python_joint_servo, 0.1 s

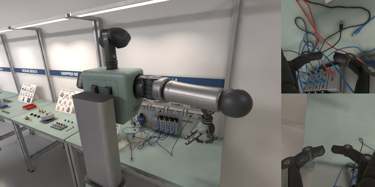R joints 84 112 -99 135 -73 -9 1, 252 -468 221, 8 3 -100, -35 94 0, 11, tips 0 -15 128, 23 103 129, 0 14 130, -23 103 129. L joints 68 44 -94 123 -66 -24 29, 383 99 142, 7 -25 -97, 67 73 -14, 19, tips 0 19 129, 23 -99 133, 0 -18 131, -23 -101 131. Torso joints 923. Base. Camera -587 -534 793, 83 47 -31, 48 -87 -5
right.servo_j([1.467, 1.956, -1.731, 2.362, -1.276, -0.160, 0.017])
right.gripper.move(0.011)
right.move_thumb(0.000, -0.015, 0.128)
right.move_index(0.023, 0.103, 0.129)
right.move_middle(0.000, 0.014, 0.130)
right.move_ring(-0.023, 0.103, 0.129)
left.servo_j([1.183, 0.768, -1.640, 2.150, -1.148, -0.419, 0.515])
left.gripper.move(0.019)
left.move_thumb(0.000, 0.019, 0.129)
left.move_index(0.023, -0.099, 0.133)
left.move_middle(0.000, -0.018, 0.131)
left.move_ring(-0.023, -0.101, 0.131)
torso.move(0.923)
base.move(0.000, 0.000, 0.000)

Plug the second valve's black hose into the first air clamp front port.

right.servo_j([1.467, 1.955, -1.732, 2.361, -1.276, -0.160, 0.017])
right.move_thumb(0.000, -0.015, 0.129)
right.move_ring(-0.023, 0.102, 0.129)
left.servo_j([1.096, 0.772, -1.673, 2.063, -1.062, -0.481, 0.432])
left.move_index(0.023, -0.103, 0.128)
left.move_ring(-0.023, -0.102, 0.129)
